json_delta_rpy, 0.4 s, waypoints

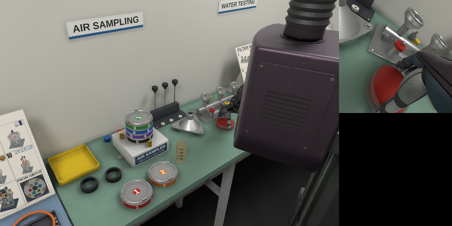R 273 -519 807, 2 -2 -100, 71 -71 3, 81, tips 13 -9 104, 18 87 105, 3 87 105, -11 84 102, -24 82 89. Base. Camera 47 478 1487, 39 -75 -54, -88 -47 1

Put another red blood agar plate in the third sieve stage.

{"arm": {"position": {"x": 8.1, "y": 10.8, "z": 49.7}, "rotation": {"roll": 0.1, "pitch": 0.1, "yaw": 7.2}, "grip": 0.85, "thumb": {"thumb_x": 0.1, "thumb_y": 13.8, "thumb_z": 3.1}, "index": {"index_x": -0.6, "index_y": -8.4, "index_z": 2.7}, "middle": {"middle_x": 0.1, "middle_y": -2.8, "middle_z": 0.7}, "ring": {"ring_x": 0.2, "ring_y": -1.4, "ring_z": 0.2}, "little": {"little_x": 0.0, "little_y": 0.2, "little_z": -0.1}}}
